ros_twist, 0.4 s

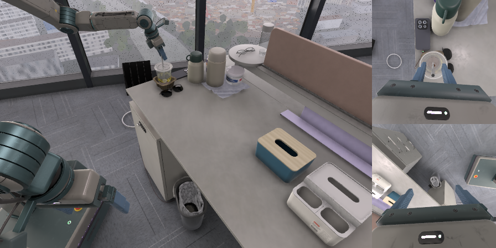R 721 -244 1084, 14 20 -97, -97 -15 -17, 110. L 569 646 937, 25 21 -94, 64 -77 0, 40. Camera 945 -404 1503, -17 70 -69, 97 23 -1

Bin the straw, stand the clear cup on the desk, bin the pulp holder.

right_twist: {linear: {x: 0.000, y: 0.000, z: 0.000}, angular: {x: 0.00, y: 0.00, z: 0.00}}
right_gripper: {position: 0.110}
left_twist: {linear: {x: 0.000, y: -0.001, z: -0.002}, angular: {x: 0.00, y: 0.00, z: 0.00}}
left_gripper: {position: 0.002}
